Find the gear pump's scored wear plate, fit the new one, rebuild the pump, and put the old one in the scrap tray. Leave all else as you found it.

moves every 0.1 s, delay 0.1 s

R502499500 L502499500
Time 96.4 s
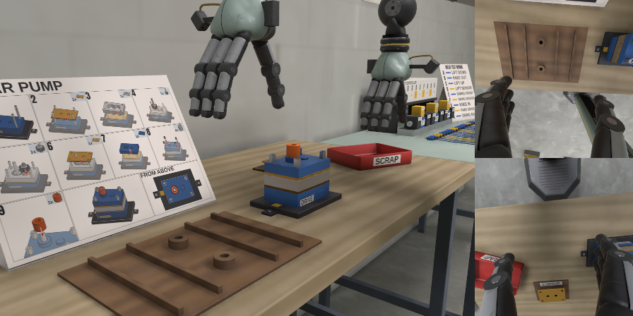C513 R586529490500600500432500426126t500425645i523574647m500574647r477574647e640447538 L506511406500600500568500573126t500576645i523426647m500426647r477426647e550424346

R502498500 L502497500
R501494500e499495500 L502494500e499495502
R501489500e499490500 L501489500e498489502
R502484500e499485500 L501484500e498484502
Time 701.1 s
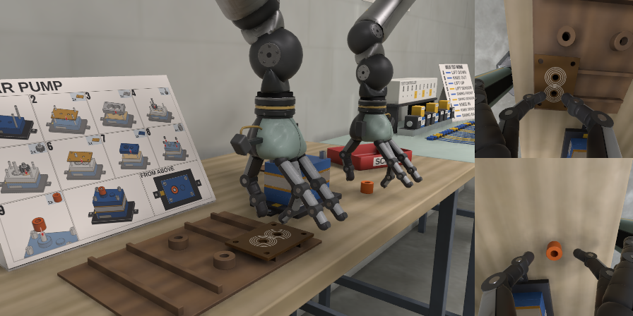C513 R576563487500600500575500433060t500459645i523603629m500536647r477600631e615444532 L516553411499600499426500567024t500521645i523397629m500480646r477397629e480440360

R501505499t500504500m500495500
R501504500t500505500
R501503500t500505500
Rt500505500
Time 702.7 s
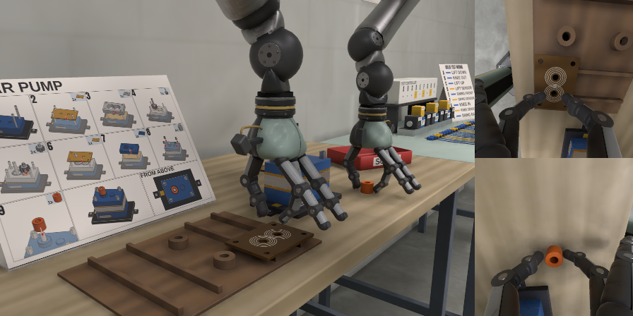C513 R576565487499600500575500433027t500475645i523601630m500521647r477603629e615446532 L516553411499600499426500567024t500521645i523397629m500480646r477397629e480440360

Rt500505500m500495500
Rt500502499m500497499
Rt500505498i500499500m500491497r500497503
Rt500509497i500496503m500485494r500494505
Rt500511496i500494505m500484493r500494505
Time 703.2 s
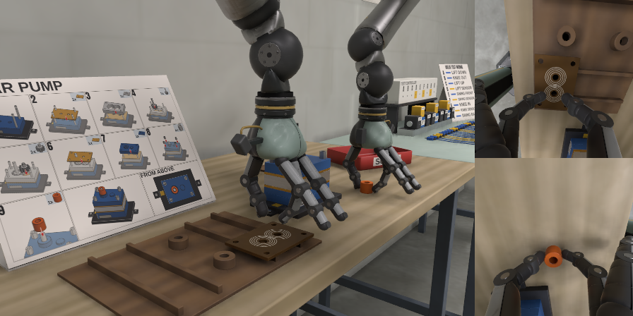C513 R576565487499600500575500433023t500477645i523599632m500519647r477602630e615446532 L516553411499600499426500567024t500521645i523397629m500480646r477397629e480440360

Ri500495504m500484494r500494505
Ri500496503r500494505
Rt500511497i500496502r500493505
Ri500497502r500493505
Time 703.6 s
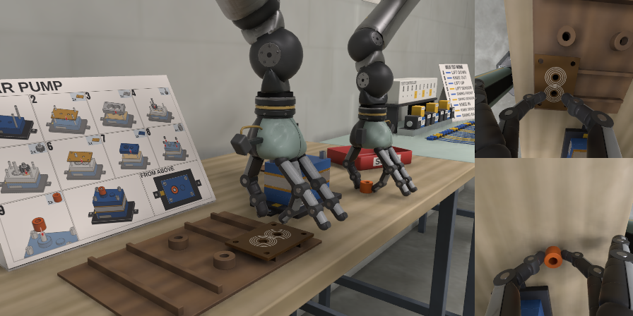C513 R576565487499600500574500433022t500478644i523592638m500518646r477594636e615446532 L516553411499600499426500567024t500521645i523397629m500480646r477397629e480440360

hold
R501494499i500495503r500495503
R501487500i500496502r500497502
R500477500
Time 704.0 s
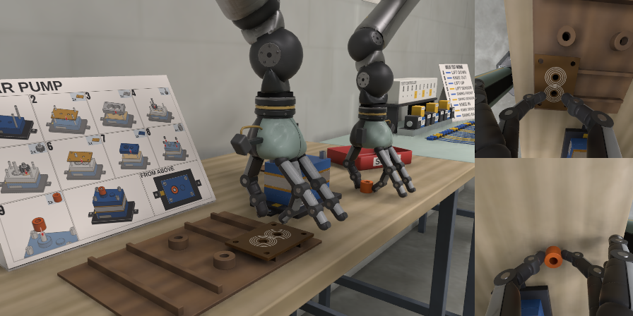C513 R576563487499600499575500433022t500478645i523587641m500518646r477587641e615444532 L516553411499600499426500567024t500521645i523397629m500480646r477397629e480440360

R500469500i500497502r500498501
R500461499i500496502r500499500e500473505
R499456499500500499500
R494456497i500498501r500498501
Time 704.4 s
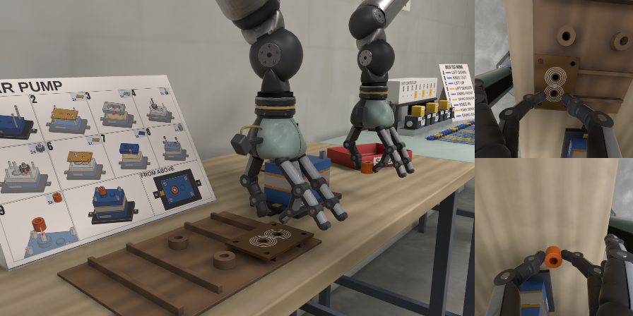C513 R576549487499600499575500433022t500478645i523583643m500518646r477585642e616433534 L516553411499600499426500567024t500521645i523397629m500480646r477397629e480440360

R487457493i500498501r500496502
R479463489
R471472485
R465483482r500497501
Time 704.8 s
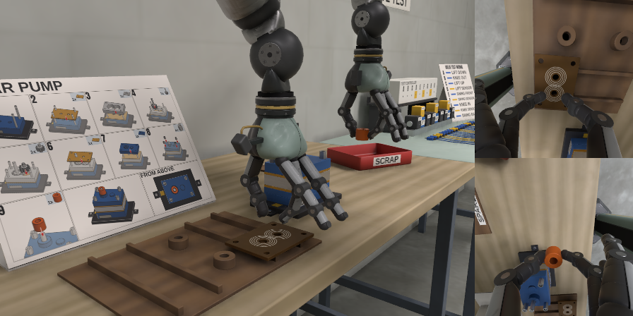C513 R568531483500600499575500433022t500478645i523581644m500518646r477582644e609424532 L516553411499600499426500567024t500521645i523397629m500480646r477397629e480440360

R461492480e462494481
R458498480
R456500480i500499500r500498501
R460502481
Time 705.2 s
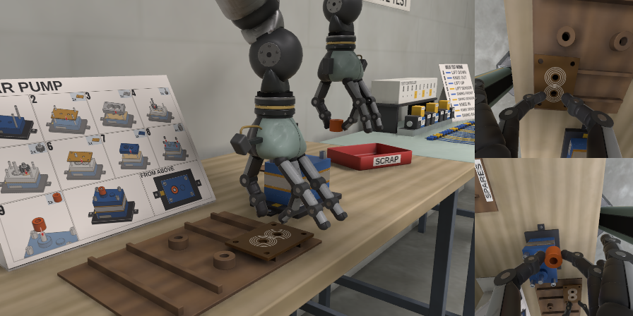C513 R550528475501600499575499433022t500478645i523580644m500518646r477579645e592424522 L515553411499600499426500567024t500521645i523397629m500480646r477397629e480440360

R466501484
R473501487i500498500
R479500489
R485500492
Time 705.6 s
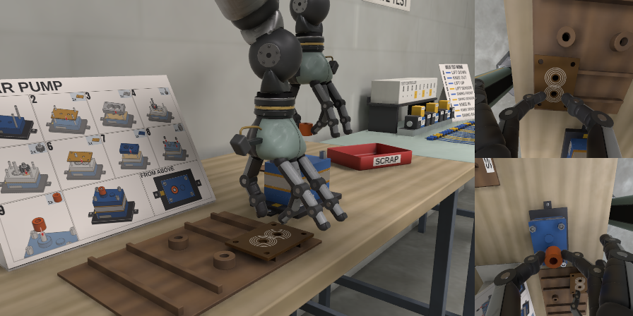C513 R535529468501600499575499433022t500478645i523578645m500518646r477578645e582425514 L515553411499600499426500567024t500521645i523397629m500480646r477397629e480440360

R491501495
R496503497500500501500
R499503498
R501503499
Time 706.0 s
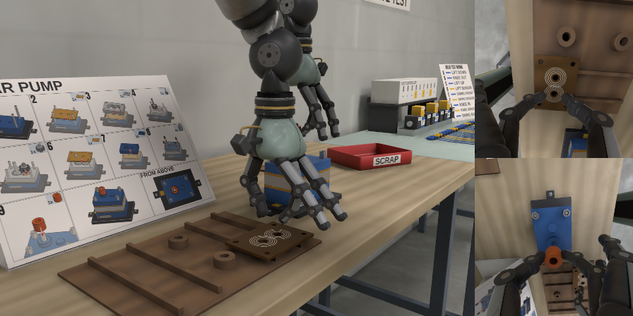C513 R531530466500600500575500433022t500478645i523577645m500518646r477578645e580426511 L516553411499600499426500567024t500521645i523397629m500480646r477397629e480440360

hold
hold
hold
hold
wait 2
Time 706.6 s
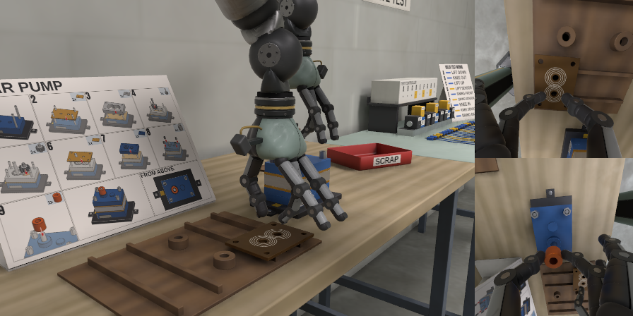C513 R531531466500600499575500433022t500478645i523577645m500518646r477578645e580427511 L516553411499600499426500567024t500521645i523397629m500480646r477397629e480440360

R503504500
R503509500
R502509500
R501506500
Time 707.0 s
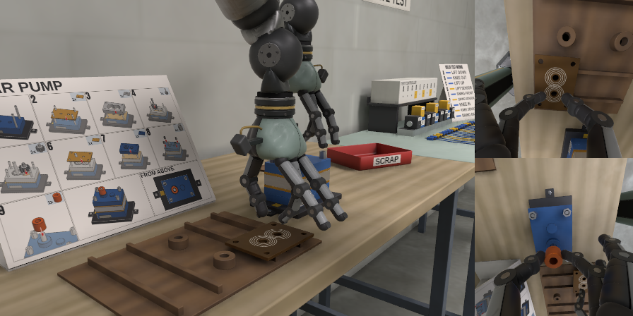C513 R531534466500600499575500433022t500478645i523577645m500518646r477578645e580429511 L516553411499600499426500567024t500521645i523397629m500480646r477397629e480440360

R502504500
R502502500
hold
hold
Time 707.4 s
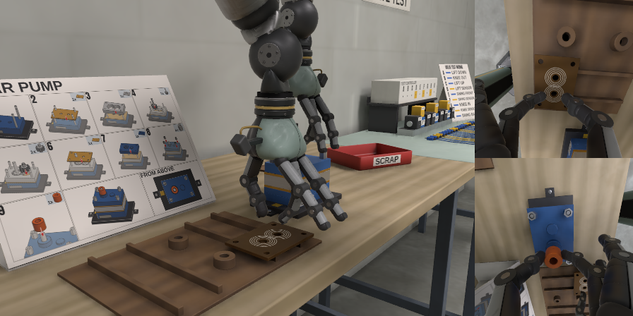C513 R531536466500600499575500433022t500478645i523577645m500518646r477578645e580430511 L516553411499600499426500567024t500521645i523397629m500480646r477397629e480440360

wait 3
R502504500
R502508501
R501507500
R501504500
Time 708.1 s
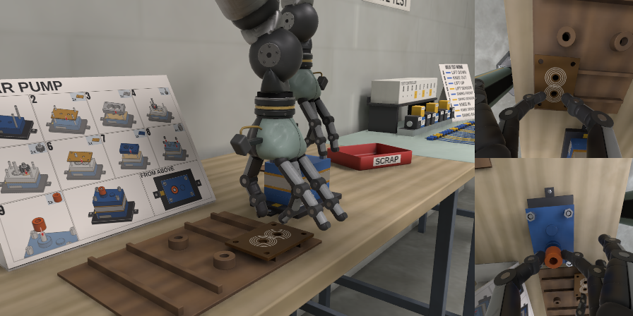C513 R531538466500600499575500433022t500478645i523577645m500518646r477578645e579431510 L516553411499600499426500567024t500521645i523397629m500480646r477397629e480440360

R501503500
hold
R502500500
R502500500
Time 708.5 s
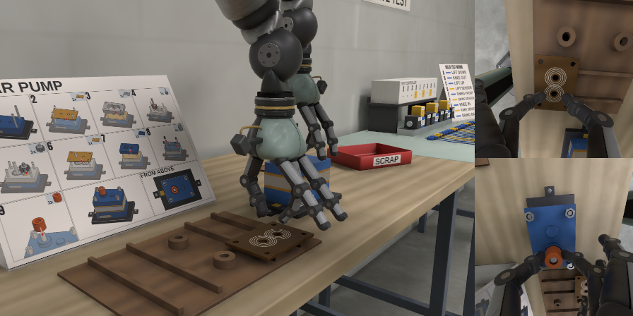C513 R531539466500600499575500433022t500478645i523577645m500518646r477578645e579432510 L516553411499600499426500567024t500521645i523397629m500480646r477397629e480440360

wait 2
Lt500501500
Lt500508503i500504503m500492502r500504503
Lt500526506i500513510m500475505r500513510
Lt500539504i500522514m500463503r500522514
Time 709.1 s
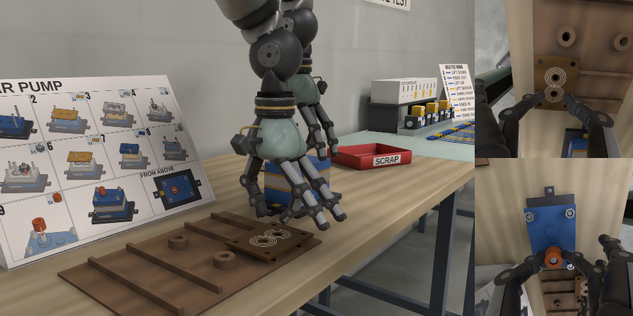C513 R531539466500600499575500433022t500478645i523577645m500518646r477578645e579432510 L516553411499600499426500567041t500529648i523402633m500471649r477402633e480440360

Lt500543499i500523514m500456498r500523514
Lt500531496i500517509r500517509
Lt500521494m500482496r500509504
hold
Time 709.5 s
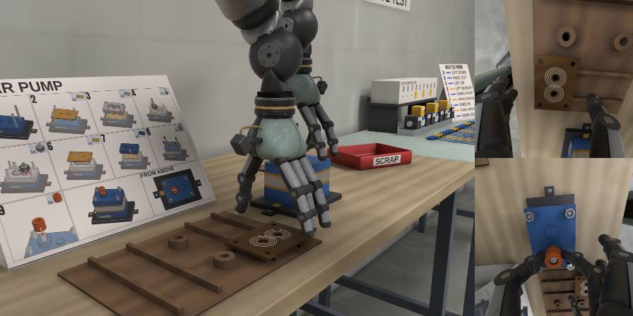C513 R531539466500600499575500433022t500478645i523577645m500518646r477578645e579432510 L516553411499600499426500567120t500568648i523424646m500430648r477424646e480440360

Lm500498499
Rt500508497m500488496 Lt500501499i500502500m500501499r500502500
Rt500503499m500496499 Lt500497500i500506500m500505500r500505500
Rt500499500m500501500 Lt500493500i500508500m500508500r500508500
Lt500490500i500510500m500509500r500510500
